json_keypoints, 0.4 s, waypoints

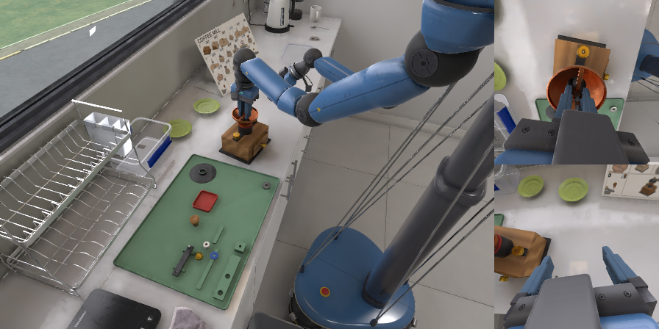R 621 -206 1002, 61 24 -75, 36 -93 0, 94. L 619 25 1024, 0 -1 -100, -100 0 0, 19. Base. Camera 91 845 1737, 37 -59 -71, -84 -54 1
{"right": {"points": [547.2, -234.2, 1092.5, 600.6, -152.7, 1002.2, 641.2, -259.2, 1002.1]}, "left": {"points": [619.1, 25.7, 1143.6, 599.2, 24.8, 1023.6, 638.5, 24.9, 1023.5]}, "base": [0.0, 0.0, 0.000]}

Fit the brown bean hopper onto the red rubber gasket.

{"right": {"points": [546.9, -233.2, 1092.7, 601.4, -152.5, 1002.4, 640.7, -259.5, 1002.4]}, "left": {"points": [617.0, 25.2, 1140.2, 608.3, 24.1, 1020.1, 628.4, 24.1, 1020.3]}}
